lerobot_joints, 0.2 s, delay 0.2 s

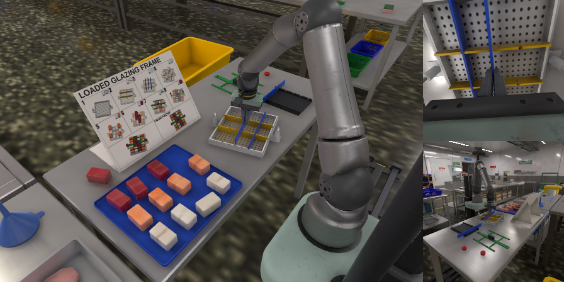R joints 36 33 8 105 -8 41 -129, 481 -255 53, 0 -2 -100, 96 28 0, 3. Torso joints 521. Base. Camera -8 547 749, 48 -58 -65, -78 -63 -1
{"j1.pos": 35.9, "j2.pos": 33.2, "j3.pos": 8.2, "j4.pos": 105.4, "j5.pos": -8.3, "j6.pos": 41.2, "j7.pos": -129.4, "grip.pos": 3, "t1.pos": 521.3, "forward.pos": 0.0, "left.pos": 0.0, "turn_left.pos": 0.0}

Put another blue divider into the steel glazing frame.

{"j1.pos": 35.7, "j2.pos": 33.8, "j3.pos": 8.1, "j4.pos": 105.7, "j5.pos": -8.5, "j6.pos": 40.3, "j7.pos": -129.1, "grip.pos": 0, "t1.pos": 521.3, "forward.pos": 0.0, "left.pos": 0.0, "turn_left.pos": 0.0}
